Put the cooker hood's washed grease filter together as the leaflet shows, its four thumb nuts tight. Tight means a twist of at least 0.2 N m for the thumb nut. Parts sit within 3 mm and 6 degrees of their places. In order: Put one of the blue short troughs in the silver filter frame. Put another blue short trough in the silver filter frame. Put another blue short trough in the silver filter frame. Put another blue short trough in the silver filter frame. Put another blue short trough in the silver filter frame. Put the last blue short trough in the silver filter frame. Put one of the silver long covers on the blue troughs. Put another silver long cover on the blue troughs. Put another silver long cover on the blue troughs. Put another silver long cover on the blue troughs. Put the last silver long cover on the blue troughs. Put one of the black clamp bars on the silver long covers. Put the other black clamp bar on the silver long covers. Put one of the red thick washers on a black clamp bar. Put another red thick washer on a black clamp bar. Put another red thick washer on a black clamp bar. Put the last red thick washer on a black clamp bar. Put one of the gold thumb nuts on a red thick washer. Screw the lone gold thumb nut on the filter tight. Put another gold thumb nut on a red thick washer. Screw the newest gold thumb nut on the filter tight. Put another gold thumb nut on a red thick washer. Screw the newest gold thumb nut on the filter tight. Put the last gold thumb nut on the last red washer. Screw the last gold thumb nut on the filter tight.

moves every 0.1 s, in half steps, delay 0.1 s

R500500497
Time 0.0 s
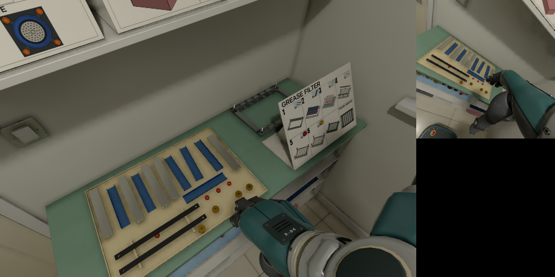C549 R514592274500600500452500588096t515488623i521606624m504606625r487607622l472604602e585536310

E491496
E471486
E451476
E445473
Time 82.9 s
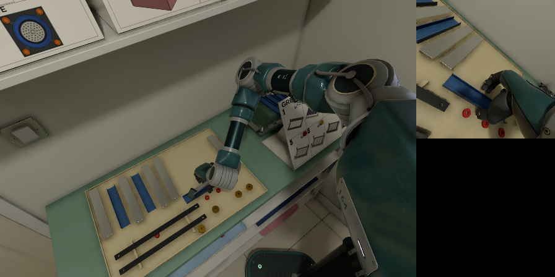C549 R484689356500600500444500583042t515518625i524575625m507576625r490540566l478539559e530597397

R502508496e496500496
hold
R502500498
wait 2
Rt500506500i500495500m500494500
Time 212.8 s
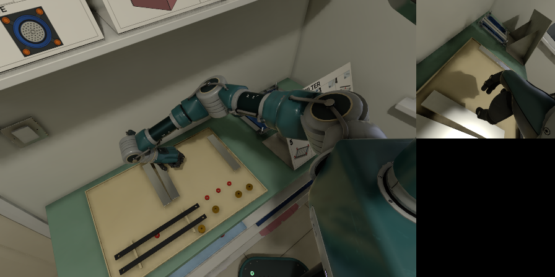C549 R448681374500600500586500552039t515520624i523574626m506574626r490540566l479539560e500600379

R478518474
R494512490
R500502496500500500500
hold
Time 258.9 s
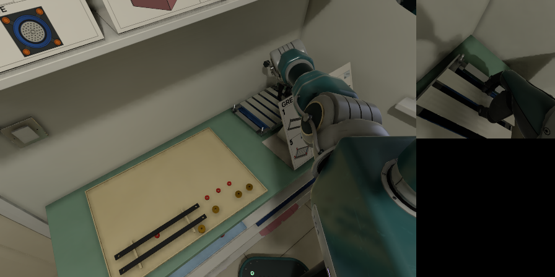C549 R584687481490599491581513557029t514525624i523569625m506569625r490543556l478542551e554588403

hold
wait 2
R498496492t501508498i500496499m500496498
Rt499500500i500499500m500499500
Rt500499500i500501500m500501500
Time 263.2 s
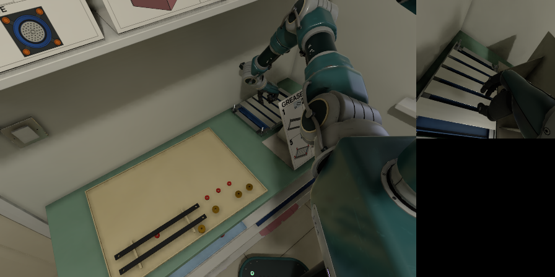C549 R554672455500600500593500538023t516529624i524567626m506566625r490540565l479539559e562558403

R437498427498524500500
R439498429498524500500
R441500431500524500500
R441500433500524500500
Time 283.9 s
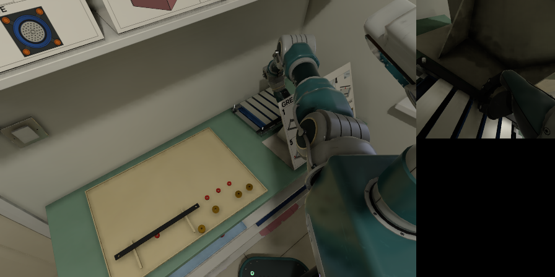C549 R579685446502600501558500419014t516532624i524561626m507561625r490543555l478542551e557582404

Rt500492500i500507500m500506500r500499504l501498502
Rt500492500l500499503
Rt500493500r500498507l501498506
Rt499495500r500499503l500499504
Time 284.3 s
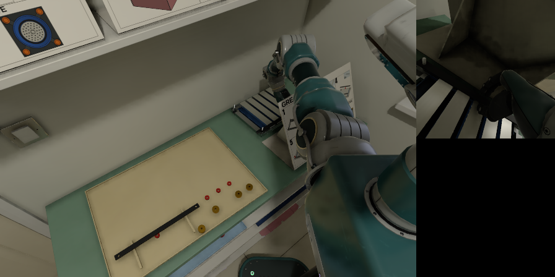C549 R579685446502600501558500419025t515526624i524567626m507566625r490542558l478541553e557582404

Ri499500499r500500502
Rr500500502l500500502
Rt499500500
Rt500501500
Rr500500502l500500501
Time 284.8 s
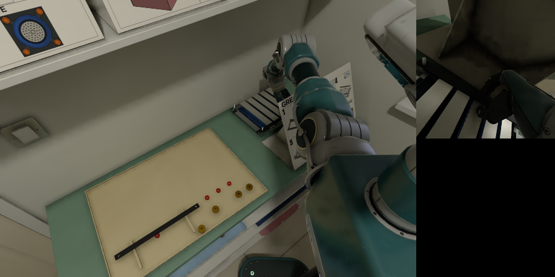C549 R579685446502600501558500419031t515522624i523568625m507567625r490541564l478540558e557582404

Rt500502500l500500501
Rr500499502l501499501
R498494496t500502500
R496488496t500502500
R496480494t500502500
R496474494
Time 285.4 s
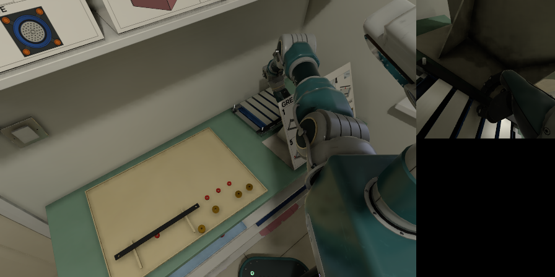C549 R579684447502600501558500419028t515524624i523568625m507567625r490540566l479539559e558581404

R494468494
R494466494
R494468496
R494474496
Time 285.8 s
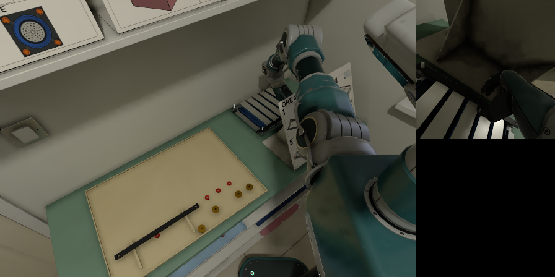C549 R578678446502600501559500419027t515526624i523568625m507567625r490540566l479539559e560575404

R496482496
R496490496
hold
hold
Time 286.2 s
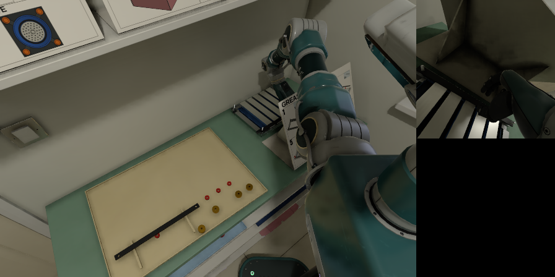C549 R577674446502600501558500419027t515526624i523568625m507567625r490540566l479539559e561571403

hold
R490498494500494500500
R476496490500486502500
R456494487500478502500
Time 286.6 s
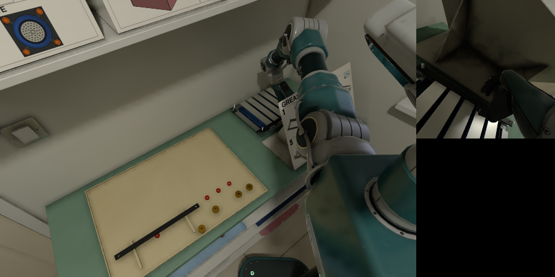C549 R575674446502600501561500421027t515526624i523568625m507567625r490540566l479539559e561571403

R442492485500470502500
R436490485498466502500
R438490483498464502500
R440492483500464500500
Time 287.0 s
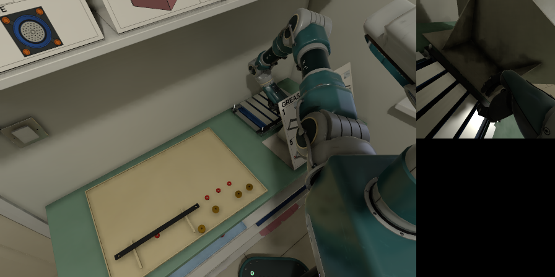C549 R563673443500600500577500436027t515526624i523568625m507567625r490540566l479539559e561567403

R442494481500466500500
R448496475498466502500
R453498471500464502500
R457498469500464500500
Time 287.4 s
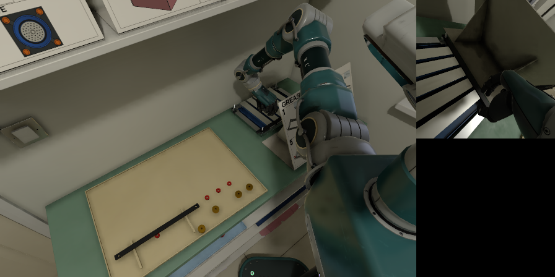C549 R551672439500600500591500458027t515526624i523568625m507567625r490540566l479539559e561565402

R457498467500466500500
R457498467500466500500
R457500469500466500500
R459500469500464500500
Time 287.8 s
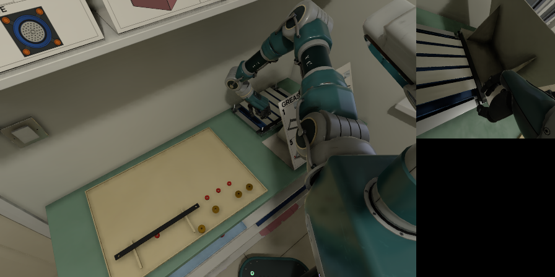C549 R542672433500600500599500483027t515526624i523568625m507567625r490540566l479539559e561563402

R459498469500464500500
R457496467500466500500
R455498465500466500500
R455500465500464502500
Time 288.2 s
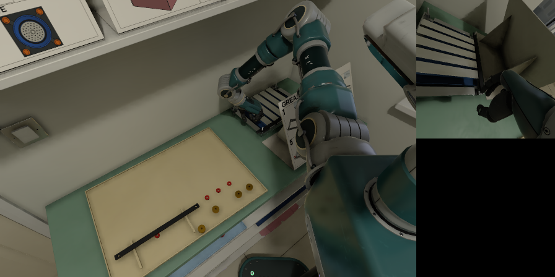C549 R533671426500600500600500509027t515526624i523568625m507567625r490540566l479539559e560564402

R457500467500464502500
R459500467500466500500
R459500467500466500500
R457500465500466500500
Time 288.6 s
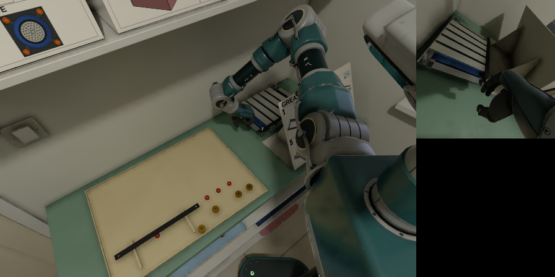C549 R523672420500600499594500535027t515526624i523568625m507567625r490540566l479539559e558566403

R455500459500466500500
R451498451500464500500
R449498443500464500500
R447500437500466502500
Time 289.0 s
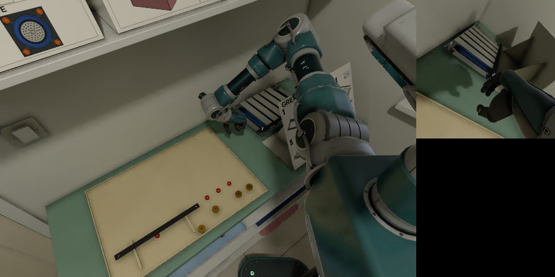C549 R513671411500600499581500558027t515526624i523568625m507567625r490540566l479539559e556572404

R447504435502466502500
R445502435502464500500
R445500435500464500500
R447500435500466500500
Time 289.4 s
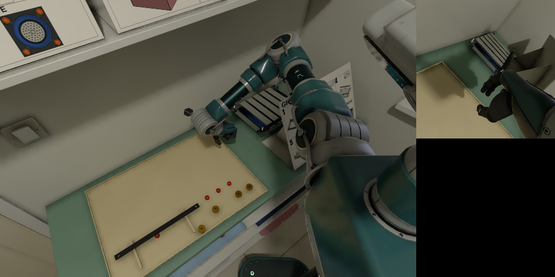C549 R501672397500600500564500577027t515526624i523568625m507567625r490540566l479539559e552583404

R449500437500466500500
R449500437500464502500e468550491
R449500437500464502500e464546487
R445500437500466500500
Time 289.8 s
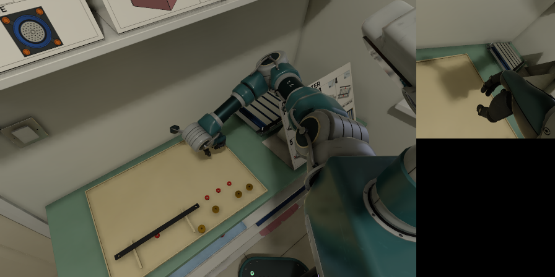C549 R489672384500600500541500591027t515526624i523568625m507567625r490540566l479539559e545596402

R445504435500466500500
R449506431500464500500
R457506427500464502500e454538477
R459508419500466502500e444522477
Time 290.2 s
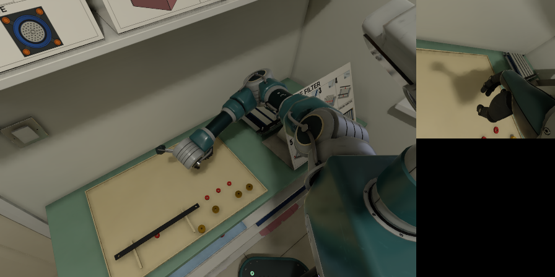C549 R478673371501600500517500599027t515526624i523568625m507567625r490540566l479539559e536608398

R459510415500466500500e434510473
R459510415500466500500e429502471
R461510417500466500500e429494471
R461508419498466502500e427486469
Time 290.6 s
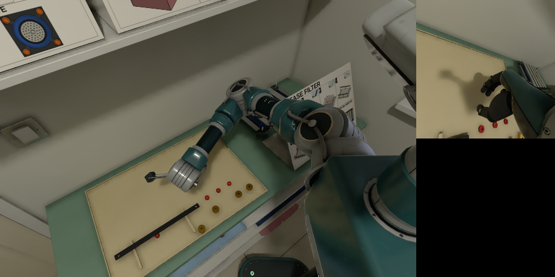C549 R468675353501600500491500600027t515526624i523568625m507567625r490540566l479539559e522611392

R459506417498466502500e425480465
R457506417500466500500e423476457
R457508419500466500500e429480453
R457508419500468500500e441494453
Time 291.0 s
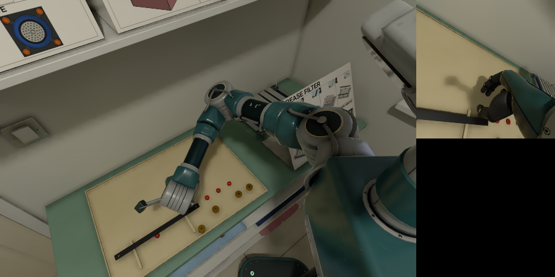C549 R459677336500600500467500594027t515526624i523568625m507567625r490540566l479539559e505608384

R459508419500468500500
R455518423498474500500
R455530431498482500500
R465528451500490500500
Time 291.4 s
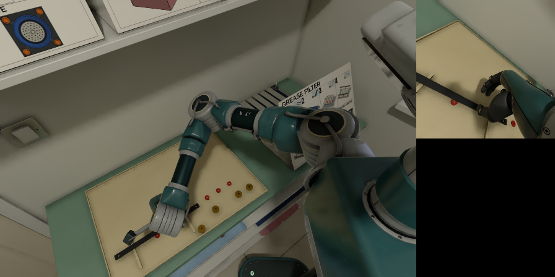C549 R449680320501600500448501585027t515526624i523568625m507567625r490540566l479539559e493608373

R477518470500496502500
R490508486
hold
hold
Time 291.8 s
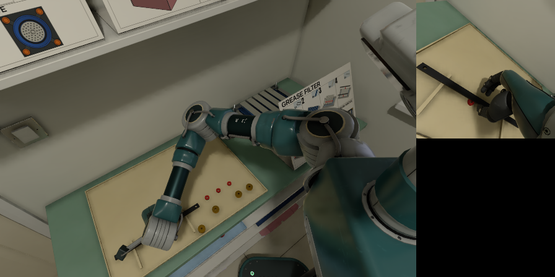C549 R444684314501600500445500584027t515526624i523568625m507567625r490540566l479539559e489611366

hold
hold
hold
R504500500
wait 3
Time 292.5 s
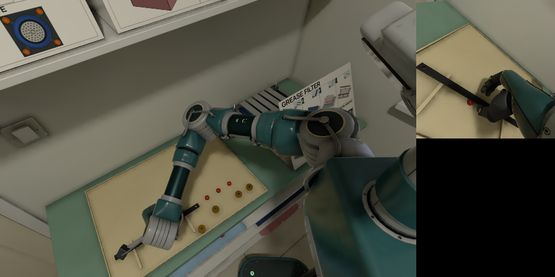C549 R444684314500600500445500584027t515526624i523568625m507567625r490540566l479539559e489611366

R502500498
R502506498500498500500
R502510500
R500512500
R500512500502500500500
